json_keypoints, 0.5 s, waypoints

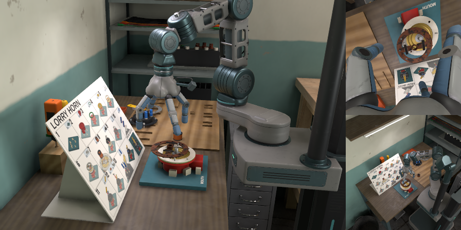R 413 86 144, 0 0 -100, 87 48 0, 137, tips 0 -77 158, 124 0 138, 0 79 158, -123 0 138. Base. Camera 260 1147 582, 11 -93 -36, -99 -12 2
{"arm": {"points": [412.8, 85.9, 263.5, 344.3, 47.9, 143.4, 481.7, 124.0, 143.7], "thumb": [0.0, -77.2, 157.8], "index": [123.7, 0.0, 138.5], "middle": [0.0, 78.8, 158.1], "ring": [-123.0, 0.0, 138.4]}, "base": [0.0, 0.0, 0.000]}

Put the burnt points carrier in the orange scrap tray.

{"arm": {"points": [405.3, 98.8, 262.2, 343.5, 73.1, 142.1, 467.7, 124.3, 142.3], "thumb": [0.0, -68.6, 157.4], "index": [123.6, 0.0, 137.5], "middle": [0.0, 67.5, 157.5], "ring": [-124.3, 0.0, 138.2]}, "base": [0.1, 0.0, 0.000]}
